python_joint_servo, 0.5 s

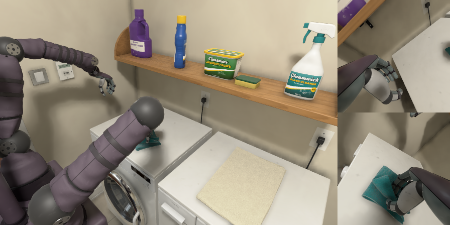R joints 8 45 35 106 -42 21 -16, 601 30 39, 0 0 -100, 41 91 0, 22, tips 15 26 139, 21 63 140, 4 64 140, -13 59 136, -27 62 121. L joints -20 14 -33 99 -6 29 -12, 610 385 219, 0 0 -100, -100 0 0, 30, tips 15 -19 140, 21 -64 140, 4 -64 140, -12 -65 136, -27 -68 121. Torso joints 516. Camera 14 -646 721, 66 57 -49, 66 -75 1
right.servo_j([0.136, 0.788, 0.604, 1.852, -0.738, 0.363, -0.278])
right.gripper.move(0.022)
right.move_thumb(0.015, 0.026, 0.139)
right.move_index(0.021, 0.063, 0.140)
right.move_middle(0.004, 0.064, 0.140)
right.move_ring(-0.013, 0.059, 0.136)
right.move_little(-0.027, 0.062, 0.121)
left.servo_j([-0.354, 0.237, -0.570, 1.726, -0.100, 0.515, -0.207])
left.gripper.move(0.030)
left.move_thumb(0.015, -0.019, 0.140)
left.move_index(0.021, -0.064, 0.140)
left.move_middle(0.004, -0.064, 0.140)
left.move_ring(-0.012, -0.065, 0.136)
left.move_little(-0.027, -0.068, 0.121)
torso.move(0.516)

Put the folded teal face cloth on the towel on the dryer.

right.servo_j([0.055, 0.765, 0.648, 1.724, -0.705, 0.609, -0.239])
right.gripper.move(0.026)
right.move_thumb(0.015, 0.019, 0.139)
right.move_index(0.021, 0.066, 0.141)
right.move_middle(0.004, 0.066, 0.140)
right.move_ring(-0.013, 0.064, 0.136)
right.move_little(-0.027, 0.066, 0.121)
left.servo_j([-0.352, 0.239, -0.569, 1.724, -0.098, 0.515, -0.208])
left.move_index(0.021, -0.065, 0.141)
left.move_middle(0.004, -0.065, 0.140)
